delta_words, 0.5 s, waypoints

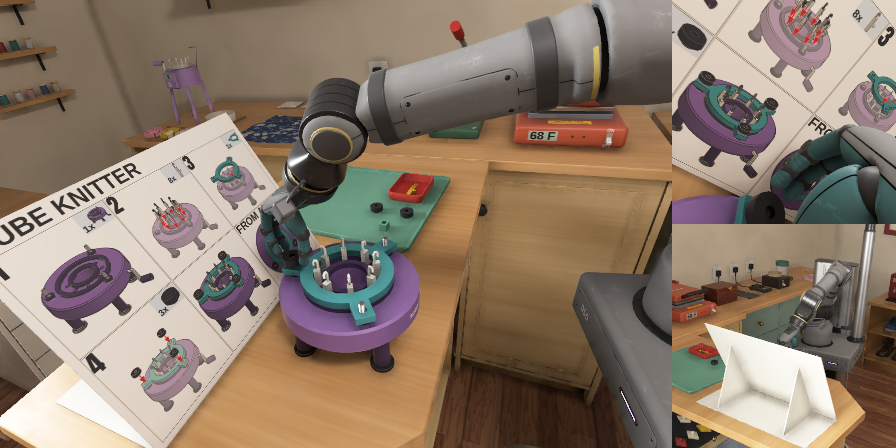R -94 297 426, 1 100 -1, -73 2 68, 36, tips 13 15 104, 18 63 105, 4 64 106. Base. Camera 425, -6 52 85, 99 11 0

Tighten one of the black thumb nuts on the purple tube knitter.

R right 1 up 2 near 2 ccw 71 tipleft 1t500500500i500501500m500500500 B500500500
